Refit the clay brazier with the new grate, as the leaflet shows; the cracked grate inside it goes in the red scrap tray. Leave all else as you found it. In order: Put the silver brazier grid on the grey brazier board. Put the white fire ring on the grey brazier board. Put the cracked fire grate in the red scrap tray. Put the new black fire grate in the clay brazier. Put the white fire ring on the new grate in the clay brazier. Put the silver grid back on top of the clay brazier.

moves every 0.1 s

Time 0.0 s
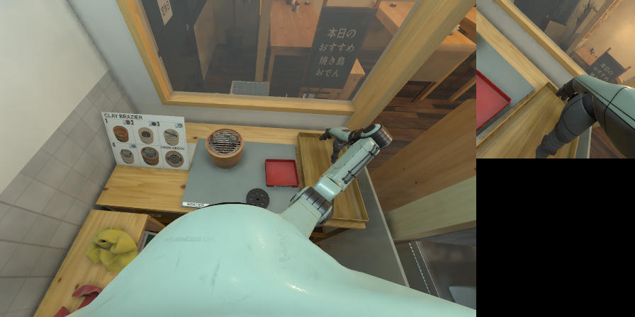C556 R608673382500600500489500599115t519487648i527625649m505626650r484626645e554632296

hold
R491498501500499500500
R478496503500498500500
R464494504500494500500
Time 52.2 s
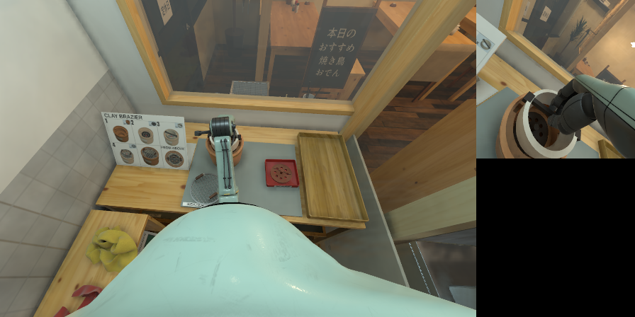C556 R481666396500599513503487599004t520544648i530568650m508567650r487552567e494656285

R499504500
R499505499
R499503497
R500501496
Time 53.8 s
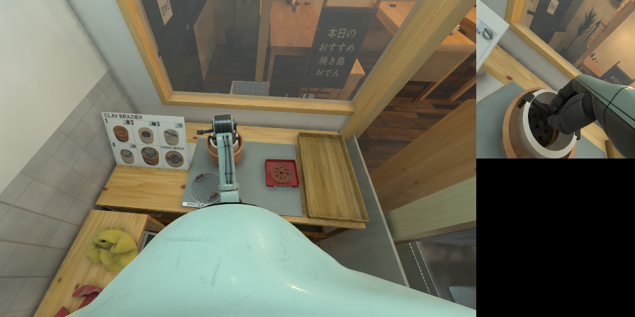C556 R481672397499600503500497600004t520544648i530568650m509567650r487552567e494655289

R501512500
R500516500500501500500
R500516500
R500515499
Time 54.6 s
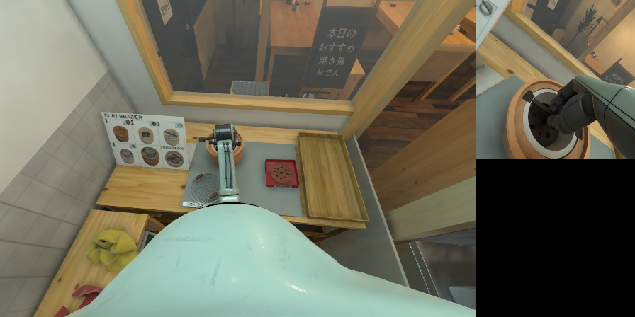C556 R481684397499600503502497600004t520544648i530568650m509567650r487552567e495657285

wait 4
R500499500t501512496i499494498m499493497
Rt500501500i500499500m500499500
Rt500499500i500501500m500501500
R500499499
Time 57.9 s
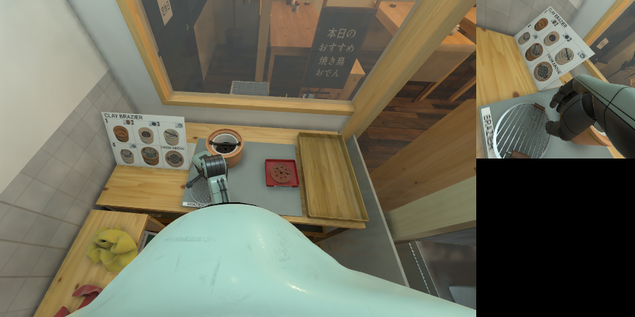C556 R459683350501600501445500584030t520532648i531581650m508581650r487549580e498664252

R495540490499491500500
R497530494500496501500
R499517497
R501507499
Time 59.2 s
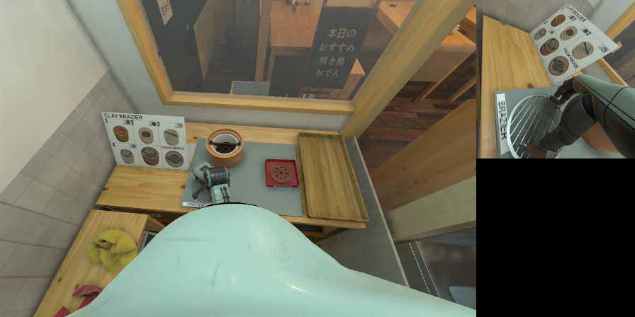C556 R458697346500600500438500579115t518488647i530627644m507621646r484563618e499664245

Rt500470481m498535481r499592505
Rt501487488i498511492r501552486
Rr501518491
Rm500502498
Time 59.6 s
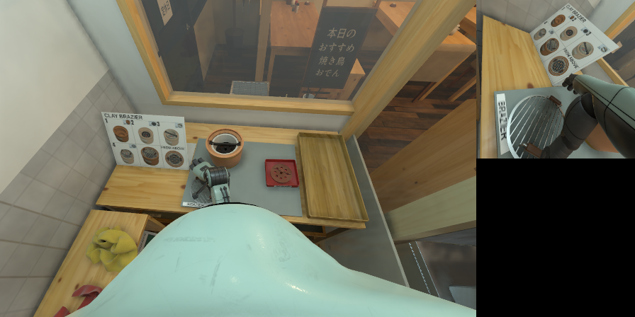C556 R458697346500600500438500579115t519457627i527655627m506655628r484655623e499664245

hold
R499505500t500504503i500496504m500496504r500496504
R499513500t500501501i500499501m500499501r500494505
R499518500t500507505i500495503m500497501
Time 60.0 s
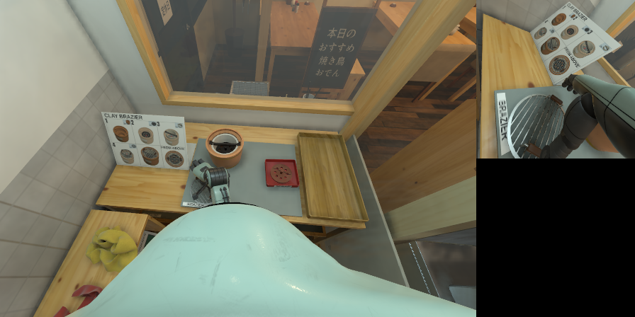C556 R458700346500600500438500579115t519459628i527653629m506654629r484653626e499664245

R499518500t500502501i500497502m500497502
R500513500t500502501m500498501
R500508500t500508505i500495503m500496502
R500504500t500501501i500500501m500499502
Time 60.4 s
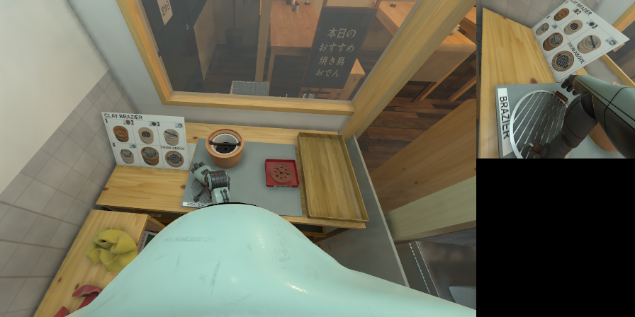C556 R457706346500600500438500579115t519463631i527649631m506651630r484651628e500664244

Rt500503503i500499501m500499501
Rt500496498i500502500m500501501
Ri500501499
hold
Rt500503504i500497503m500497503r500497503
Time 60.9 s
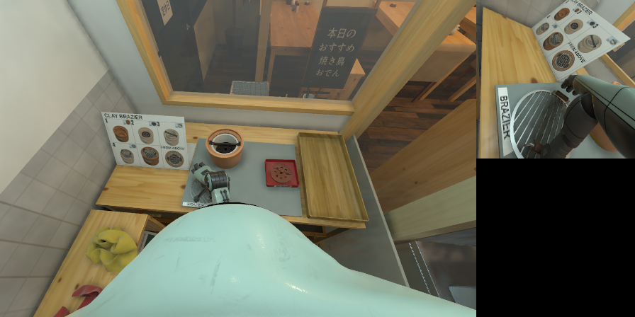C556 R457706346500600500438500579115t519462631i527649631m506651632r484651628e500664243

Rt500508507i500493507m500493506r500493506
Rt500511508i500490509m500491508r500490508
Rt500510506i500489508m500490508r500489508
Rt501503503i500489507m500489507r500489508
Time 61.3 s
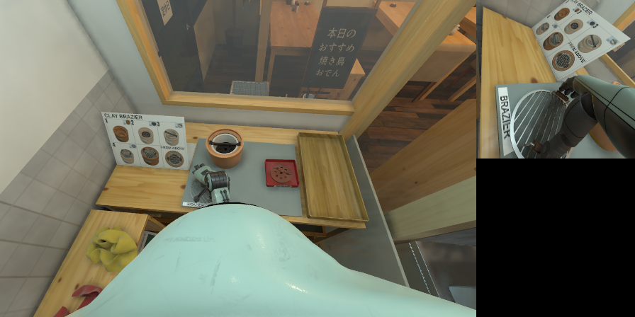C556 R457706346500600500438500579115t519471638i527639640m506641641r484641636e500664243

Rt501493495i501489507m500489507r500490507
Rt500491493i501500500m500489506r500489507
Rt500498498i500497500m500500499r500497502
Rt500508505i500495501m500501498
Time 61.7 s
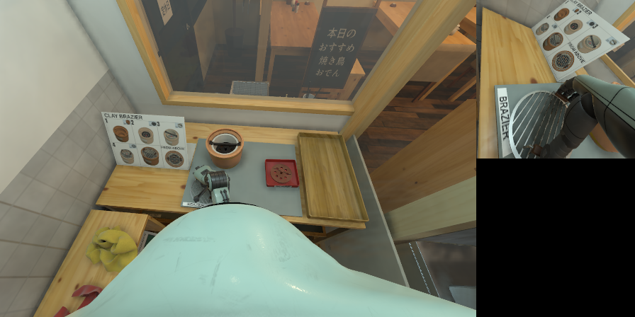C556 R457706346500600500438500579115t520465635i528634644m506632647r484629644e500664243

Rt500514508i499491503m500499498r500502499
Rt500513506i500491503m500497500
Rt500513505i500487505m500493503r500499501
Rt500514504i500486506m500492503r500495502
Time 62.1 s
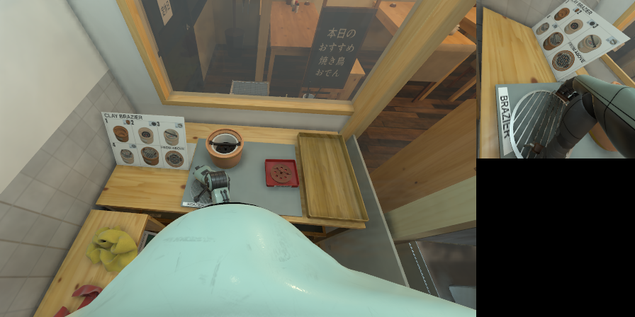C556 R457706346500600500438500579115t520474641i528633644m506633645r484630644e500664243

hold
Rt499512503i499484505
Rt497511503m500491502r500497501
hold
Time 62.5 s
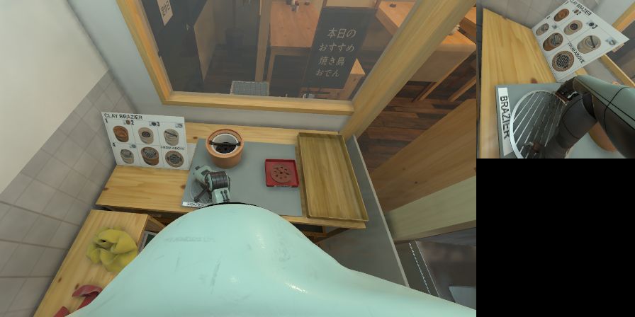C556 R457706346500600501438499579115t521475641i527634645m506633646r484628645e500664243

R500495500
R500484500
R500469501500498500500
R500456502500496500500
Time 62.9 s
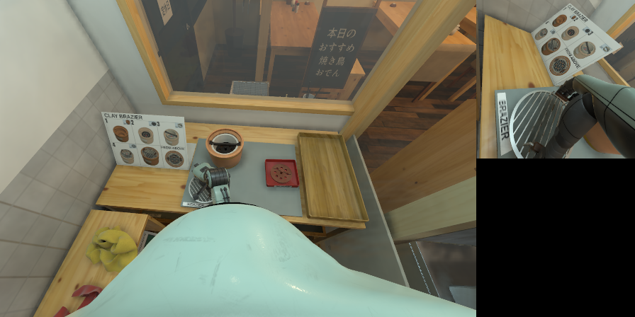C556 R457697346500600501437500577115t521475641i527634645m506633646r483628645e499664245

R501450503499492500500
R502447506499487500500t496510502i500483505r501496501
R504448509500484500500
R506449511500483500500
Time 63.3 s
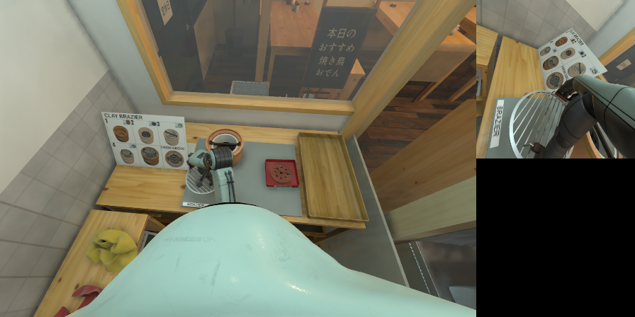C556 R459674349500600501423499563115t520474640i528633645m506632647r484627645e497663259

R510458520499482499500
R516471533499482499500
R520484543499483500500
R522493547499483500500
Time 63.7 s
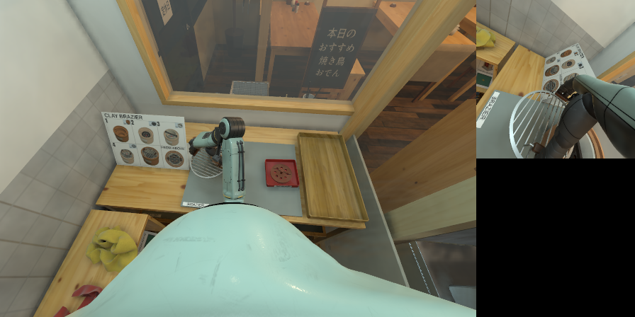C556 R465664364500600500408500540115t520474640i528633645m506632647r484627645e497657284

R523497546500483500500
R522497544500484500500
R520498541500485500500
R518499539501487500500
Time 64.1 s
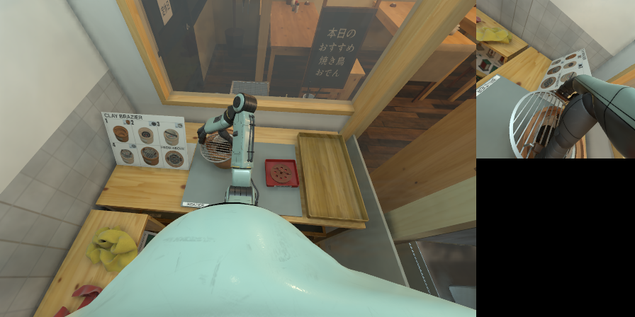C556 R475663384500600499401500516115t520474640i528633645m506632647r484627645e501646305

R518500537501488500500
R515505531501491499500
R512511523501495499500
R506511513t497509502i499484505r501496501
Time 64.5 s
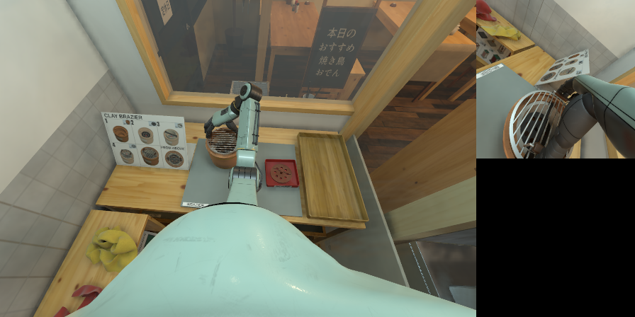C556 R481667396500600499400500504115t520474640i528633645m506632647r484627645e504635318

R502507504
R499504500
R499502499501500500500
hold
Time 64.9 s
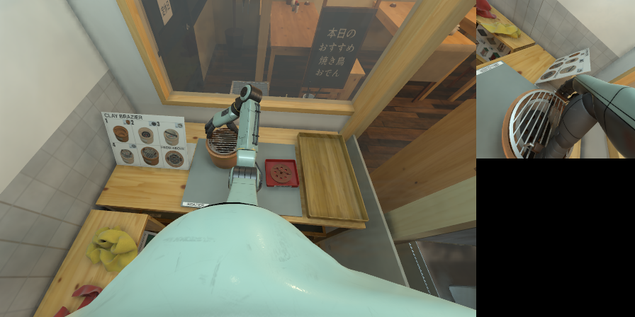C556 R481669397500600500400500504115t520475640i528633645m506633647r484627645e505635318

hold
hold
R499499499t497508502i499482505
R498500499
R498502499
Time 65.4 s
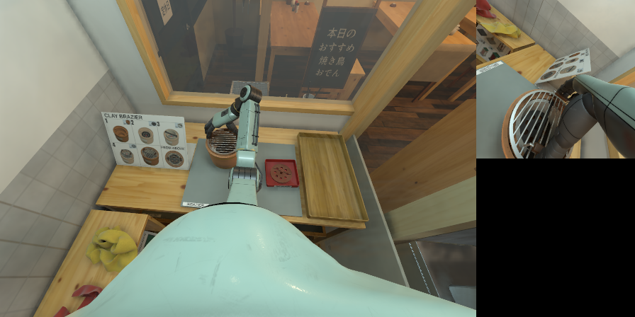C556 R480669396500600500400500504115t520475640i528633645m506633647r484627645e504635318

R499502500i499484505r501495501
R500502500
R500501500
R500501500t497507502i499482505
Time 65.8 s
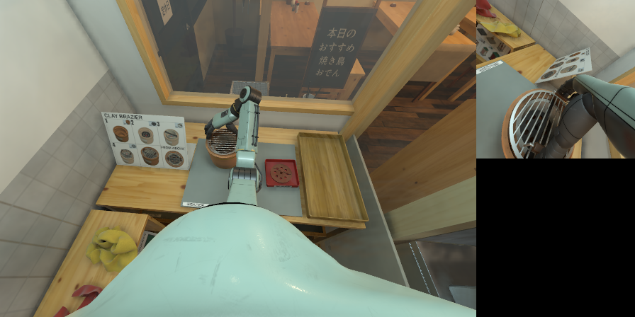C556 R480670396500600500400500504115t520475640i528633645m506633647r484627645e504635318

R500502500
R500503500
R500504500
R500505500
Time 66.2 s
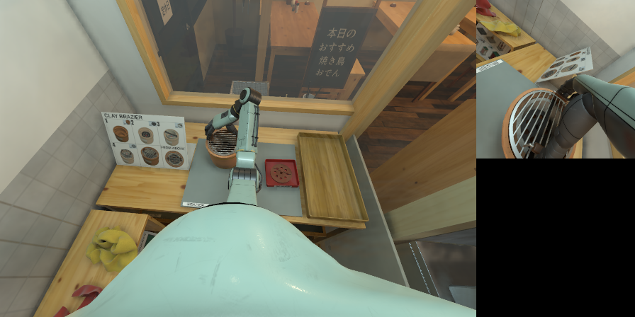C556 R480672396500600500400500504115t520474640i527633645m506632647r484627645e504636317

R500507499
hold
R500501500
hold
hold
